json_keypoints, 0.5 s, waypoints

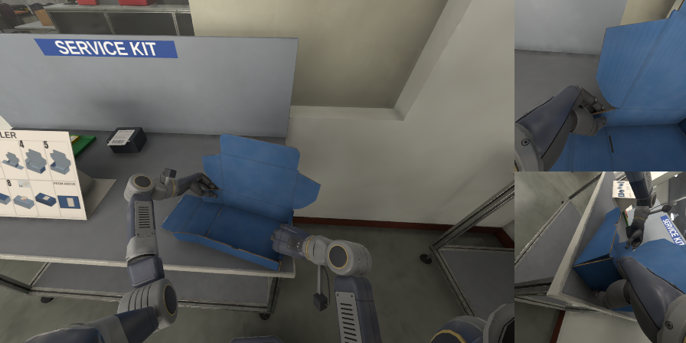R 394 -100 870, 44 -7 -89, 33 94 9, 4, tips 15 39 124, 20 57 125, 4 58 125, -12 58 122, -27 59 109. L 579 126 904, -17 -74 -65, -98 21 2, 0, tips 15 -42 124, 21 -54 125, 4 -53 124, -12 -53 121, -29 -51 109. Base. Camera 115 -3 1475, 71 -3 -71, -5 -100 0
{"right": {"points": [340.7, -91.9, 977.5, 389.7, -111.4, 869.0, 397.4, -89.1, 871.1], "thumb": [14.8, 39.0, 123.5], "index": [19.6, 57.3, 124.7], "middle": [3.5, 58.0, 124.6], "ring": [-12.0, 58.4, 121.5], "little": [-27.3, 58.6, 109.4]}, "left": {"points": [599.9, 214.9, 982.0, 569.7, 127.8, 904.6, 589.2, 123.6, 904.2], "thumb": [14.9, -41.5, 123.7], "index": [21.3, -53.6, 125.3], "middle": [4.3, -53.3, 123.9], "ring": [-12.1, -52.8, 121.1], "little": [-28.7, -51.1, 109.1]}, "base": [0.0, 0.0, 0.000]}

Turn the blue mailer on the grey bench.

{"right": {"points": [369.3, -114.2, 977.6, 422.2, -116.6, 869.5, 423.4, -96.7, 871.4], "thumb": [20.3, 67.7, 109.6], "index": [19.6, 42.0, 118.6], "middle": [4.0, 51.8, 121.8], "ring": [-12.0, 54.4, 119.5], "little": [-27.3, 53.6, 107.4]}, "left": {"points": [534.2, 255.1, 982.4, 529.3, 163.2, 904.8, 549.3, 164.6, 904.5], "thumb": [8.8, -70.1, 108.6], "index": [19.1, -32.8, 115.3], "middle": [4.5, -45.5, 120.0], "ring": [-11.5, -50.3, 120.1], "little": [-27.6, -49.6, 108.5]}}
